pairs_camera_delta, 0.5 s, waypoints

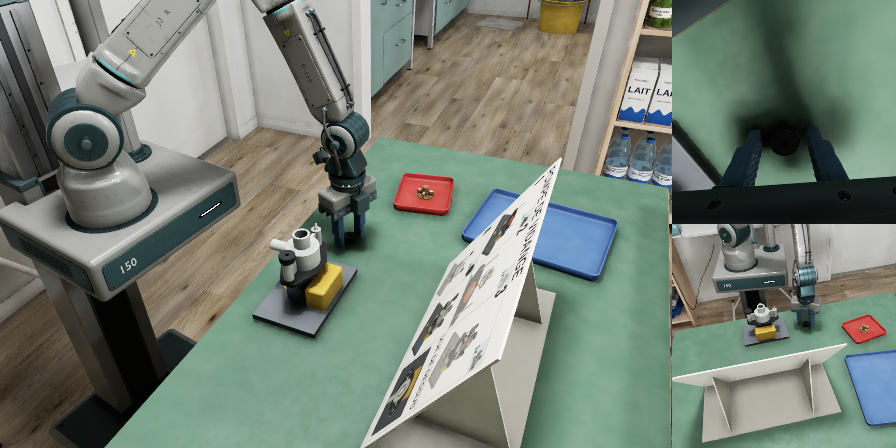R 27 23 1088, 5 81 59, 75 -41 51, 42. Camera 674, -4 -81 -59

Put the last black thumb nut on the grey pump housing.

position x=+1 y=+0 z=-1 grip=-42
